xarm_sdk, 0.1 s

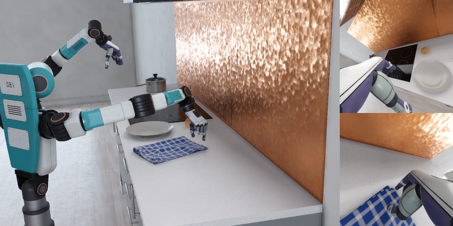R 586 -542 975, 1 13 -99, -3 -99 -14, 24, tips 15 18 122, 15 77 123, 6 36 87, -9 32 78, -19 32 71. L 560 -54 1314, 0 0 -100, -100 0 0, 93, tips 15 10 122, 21 -103 119, 4 -105 123, -13 -106 119, -28 -102 98. Camera -1073 -1524 1615, 79 55 -26, 56 -83 -5
right.set_servo_cartesian([585.5, -542.0, 975.1, -172.2, -0.2, -2.0])
right.set_gripper_position(218)
right.move_thumb(14.8, 17.8, 121.8)
right.move_index(15.3, 77.3, 123.3)
right.move_middle(6.1, 36.1, 87.2)
right.move_ring(-8.7, 31.5, 78.1)
right.move_little(-18.6, 32.2, 70.6)
left.set_servo_cartesian([560.4, -54.2, 1314.2, 179.9, 0.0, -90.0])
left.set_gripper_position(850)
left.move_thumb(15.0, 9.7, 122.0)
left.move_index(21.2, -103.4, 119.1)
left.move_middle(4.0, -104.9, 122.9)
left.move_ring(-12.5, -105.6, 119.4)
left.move_little(-28.4, -101.5, 98.4)

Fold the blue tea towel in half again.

right.set_servo_cartesian([585.1, -545.0, 973.8, -170.7, -0.2, -2.5])
right.set_gripper_position(220)
right.move_thumb(14.9, 17.5, 121.8)
right.move_index(14.5, 77.8, 122.7)
right.move_middle(6.1, 36.0, 87.1)
right.move_ring(-8.7, 31.4, 77.4)
right.move_little(-17.6, 32.9, 70.7)
